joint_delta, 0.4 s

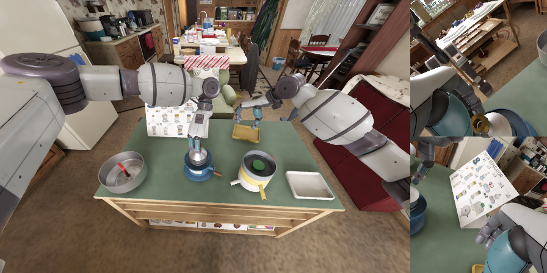R joints 74 50 -46 102 76 -70 -10, 739 -210 1012, 0 1 -100, 64 77 1, 62, tips 21 17 153, 29 99 154, 6 99 154. L joints 115 23 -106 89 123 -98 -129, 613 38 980, 0 0 -100, 98 -22 0, 27, tips 20 -31 153, 30 -79 154, 6 -77 154. Torso joints 489. Base. Head 0 45. Camera 192 0 1457, 71 0 -71, 0 -100 0

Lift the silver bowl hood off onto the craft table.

R495499498497499503498500t500500500i500500500 L489532505502541573626485t505471491i500519494m501509497 T503 B500500500
